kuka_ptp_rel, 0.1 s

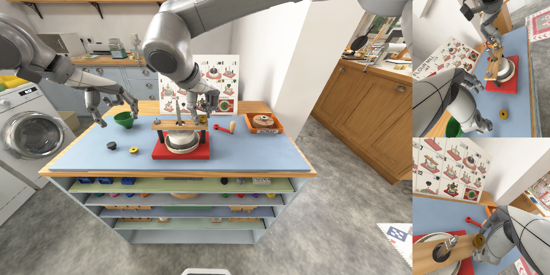R joints 133 33 -102 93 -78 89 -63, 535 22 146, 0 0 -100, 76 -65 0, 23, tips 14 23 134, 16 78 136, 7 47 80, -11 43 71. L joints 132 98 -111 131 116 -51 5, 504 281 157, 0 0 -100, -67 74 0, 70, tips 12 -8 134, 26 -93 136, 7 -94 135, -11 -43 71. Torso joints 553. Camera 139 4 383, 77 1 -63, 2 -100 0

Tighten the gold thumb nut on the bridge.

R: PTP_REL {A1 -0.50, A2 2.45, A3 0.91, A4 2.51, A5 -2.18, A6 -4.29, A7 -6.81}
R: GRIP(23.1)
L: PTP_REL {A1 0.05, A2 0.04, A3 0.04, A4 -0.06, A5 0.11, A6 -0.10, A7 -0.07}
L: GRIP(69.5)
